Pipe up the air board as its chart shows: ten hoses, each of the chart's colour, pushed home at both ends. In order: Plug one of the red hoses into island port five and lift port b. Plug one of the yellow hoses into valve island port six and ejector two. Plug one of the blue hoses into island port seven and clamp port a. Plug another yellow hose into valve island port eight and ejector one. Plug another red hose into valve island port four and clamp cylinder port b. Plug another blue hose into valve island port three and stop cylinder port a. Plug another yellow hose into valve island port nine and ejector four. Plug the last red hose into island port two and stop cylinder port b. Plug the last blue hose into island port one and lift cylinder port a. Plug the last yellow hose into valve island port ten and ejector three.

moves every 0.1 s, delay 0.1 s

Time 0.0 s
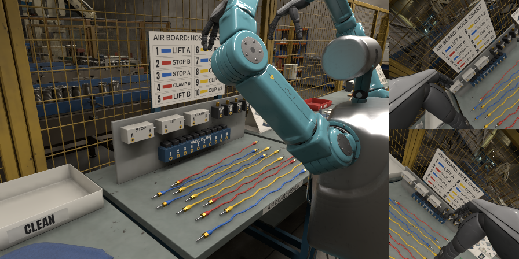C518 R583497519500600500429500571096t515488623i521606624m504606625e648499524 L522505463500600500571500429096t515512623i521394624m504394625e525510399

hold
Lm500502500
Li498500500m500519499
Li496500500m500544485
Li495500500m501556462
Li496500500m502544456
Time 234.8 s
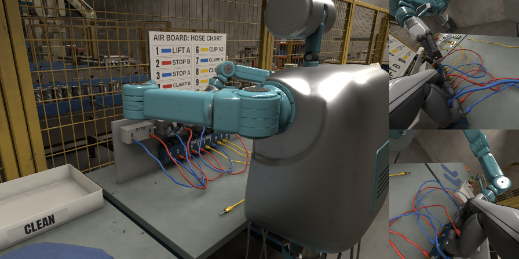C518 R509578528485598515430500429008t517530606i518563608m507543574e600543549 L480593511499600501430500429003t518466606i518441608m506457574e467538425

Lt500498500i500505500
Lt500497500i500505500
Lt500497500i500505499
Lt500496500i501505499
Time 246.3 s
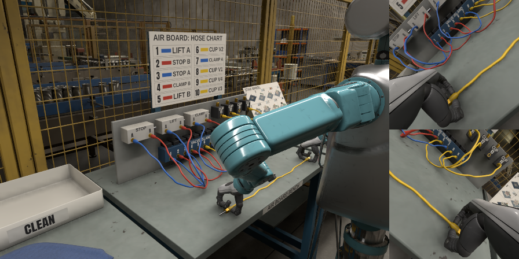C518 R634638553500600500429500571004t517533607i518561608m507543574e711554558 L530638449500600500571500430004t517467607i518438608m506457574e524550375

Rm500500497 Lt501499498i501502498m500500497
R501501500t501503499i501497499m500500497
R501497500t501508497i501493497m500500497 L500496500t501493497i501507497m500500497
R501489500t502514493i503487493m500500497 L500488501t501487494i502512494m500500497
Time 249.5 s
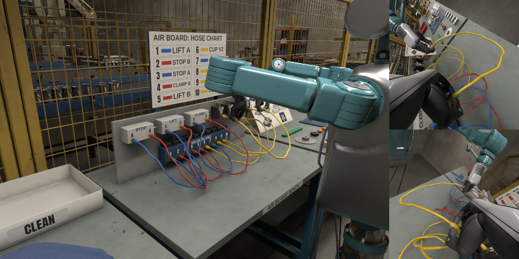C518 R577578558499600501427500431001t518536606i519559607m507545563e662540567 L539579516462592491451472417001t518464605i519441607m507455563e522522434

L500499501
R500500500
hold
hold
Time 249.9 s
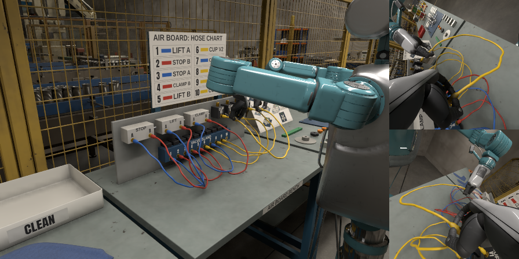C518 R575578558499600502429500429001t518536606i519559607m507545563e660540567 L539579518461592492449471419001t518464605i519441607m507455563e522523436

Rt503517490 L500500500
L499500500
hold
R500500500499500500500
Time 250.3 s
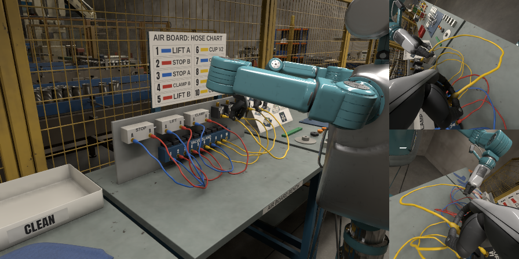C518 R575578558499600502429501429001t518536606i519558607m507545563e660540567 L539579518461592492449471419001t518464605i519441607m507455563e522523436

hold
hold
B501500500
B507495500
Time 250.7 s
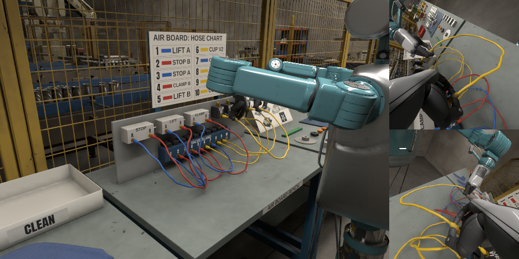C518 R575578558499600501429500429001t518536606i519558607m507545563e660540567 L539579518461592492449471419001t518464605i519441607m507455563e522523436

B517486500
R500501503 B528477500
L500502505499500501500 B537470500
B542466501
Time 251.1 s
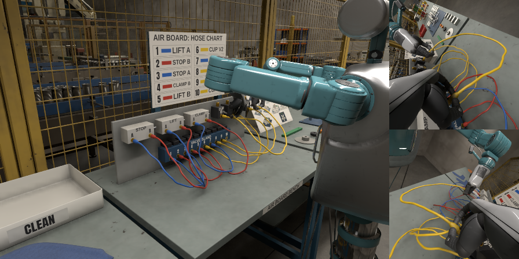C518 R574578569499600501429500429001t518536606i519558607m507545563e659540576 L538578529461592493449472419001t518464605i519441607m507455563e521523444

B542466501
B537469500
B530476500
B519484500
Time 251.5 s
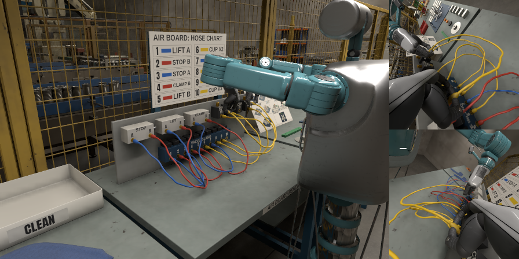C518 R571579593499600501429500429001t518536606i519558607m507545563e656540599 L535579553460591492449471419001t518464605i519441607m507455563e519523468

L500499497 B507494500
hold
hold
hold
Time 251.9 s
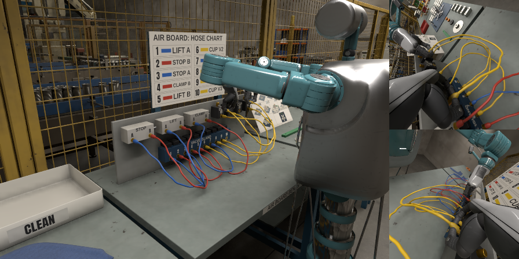C518 R571578596499600501430500429001t518536606i519558607m507545563e655540605 L535578556460591492449471419001t518464605i519441607m507455563e518523474

hold
hold
hold
hold
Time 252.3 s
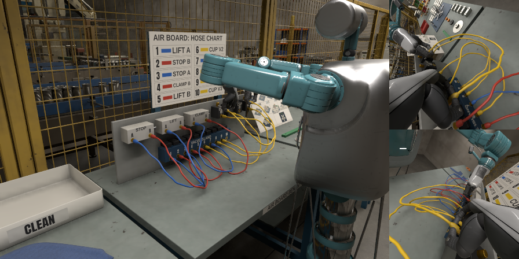C518 R571578596499600501429500429001t518536606i519558607m507545563e655540605 L535579556460591492449471419001t518464605i519441607m507455563e518523474

hold
R500501501 L500513501
R500502501 L501528500
R499503501 L501542500
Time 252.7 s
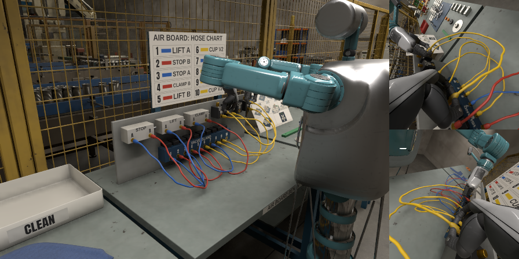C518 R571579597499600501429500429001t518536606i519558607m507545563e655540606 L535582556460591492449471419001t518464605i519441607m507455563e518524474

R499504502 L501549501
R499505502 L501553502e501525507
R499505502 L502554502e503525509
R499505502 L506550506e506525513
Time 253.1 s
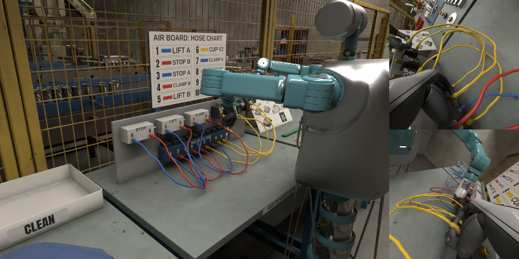C518 R570581598499600501429500429001t518536606i519558607m507545563e655541605 L535606557460591491449470419001t518464605i519441607m507455563e518536477

R499505502 L511543512
R499506502 L520528521
R499506502 L527514528500500500500
R499505501 L531506533
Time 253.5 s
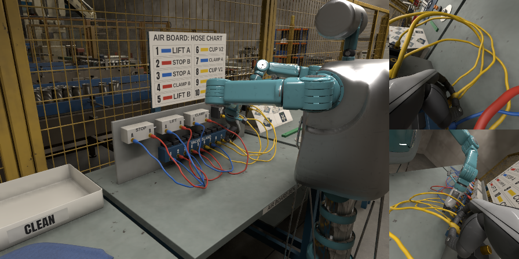C518 R570583598499600501429500429001t518536606i519558607m507545563e655542605 L541619563461591491449470419001t518464605i519441607m507455563e522543484

R499506501 L529506533
R499510501 L519511533t502484491
R498515502 L508516531
R499520502 L502520522e522513517
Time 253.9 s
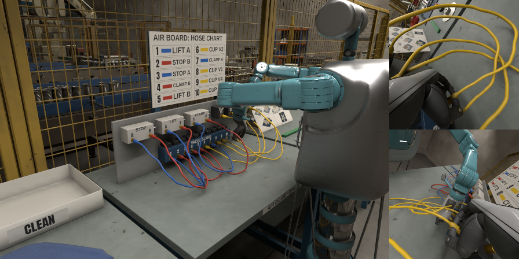C518 R570586599499600501430500429001t518536606i519558607m507545563e654543605 L551623578461592491449470419001t518464605i519441607m507455563e533548498

R499522501 L499521512e515512510
R500516501 L498515505e508508505
hold
hold
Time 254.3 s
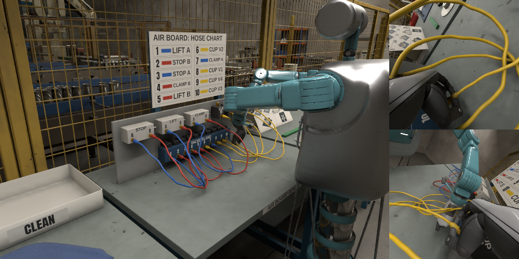C518 R569594599499600501429500429001t518536606i519558607m507545563e654547605 L551629582460591493449471419001t518464605i519441607m507455563e539553503

hold
hold
Li503517489
hold
hold
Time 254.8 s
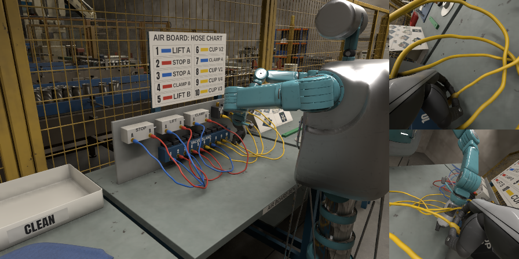C518 R569594599499600501429500429001t518536606i519558607m507545563e654547605 L551629582460591493449471419001t518464605i519441607m507455563e539553503

Ri504483489
R497500502 L496499501498500499500
R494499504 L493498503497501499500
R493499505 L492498504
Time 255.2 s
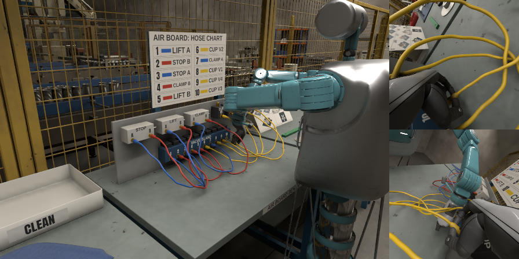C518 R568593600499600501429500429001t518536606i518558607m507545563e652547604 L550629583460591492449471419001t518464605i519441607m507455563e540553503

R494499504 L493498504
R497500503 L494498502
R499500502501500501500 L496499501
hold
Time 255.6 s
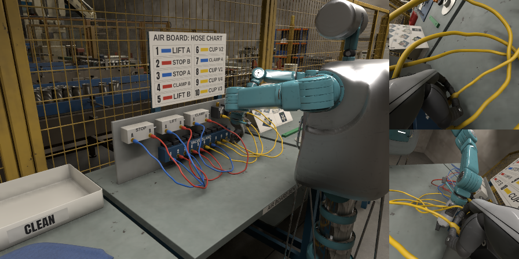C518 R567593601499600501430500429001t518536606i518558607m507545563e650547604 L548628584460591492449470420001t518464605i519442606m507455563e540553504

hold
hold
hold
hold
Rt502514493i503485491 L498499500499502499500t502486493i503514491
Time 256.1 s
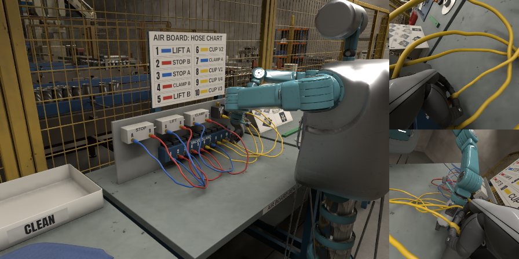C518 R567593601498600502430500429001t518536606i518558607m507545563e651547604 L548628584460591492449470420001t518464605i519442606m507455563e541553504

R499500501t502512494i503487492 L498497499499504500500t501488495i502513493
Rt502511495i503488493 L498497499499505500500t501490496i502511494
R499499501t501510495 L497496499499505500500
Rt501509495i501489494 L498496499500505500500t500490495i500510495
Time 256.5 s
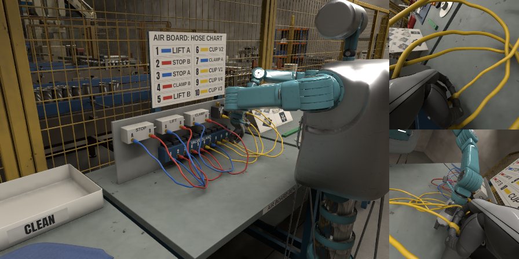C518 R567593601498600502430500429002t519535606i523558607m507545563e651547604 L548628584459591494445470422002t519465606i520442607m507455563e540553503

R499499499 L497496499500505500500t501491495i502509495
R498499499i495491494 L497495499500506500500
R498499500t502510495i500492495 L497495500500506500500
R499499501 L497494500501506500500i501508495
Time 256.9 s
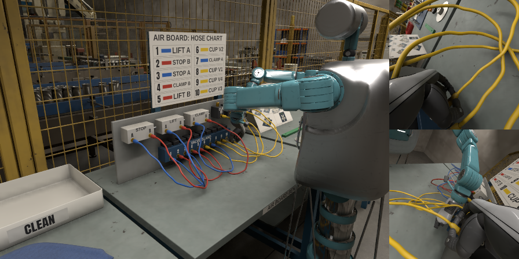C518 R566593601498600502430500429002t518534606i519557607m507545563e650547604 L548627584456590499439470427002t519466606i519442607m507455563e539553502

R499498501i501492496 L496493500501507501500t500491496
R498498502 L495493500501507501500
R497499502t502509496 L494494501502507501500t500492496
R496499504 L493495502503505502500t500491496i501509495
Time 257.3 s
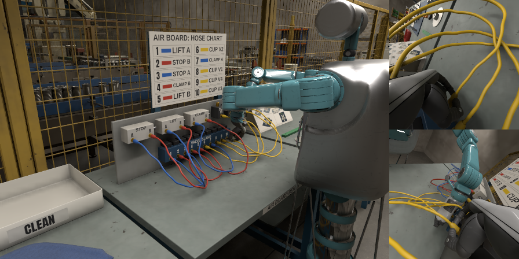C518 R566592602498600502430500429002t518534606i518557607m507545563e649547603 L548625584453588506433469432001t518464606i519443606m507455563e537552501

R495499505 L492496503503503502500
R496500504 L493497503502501500500
hold
hold
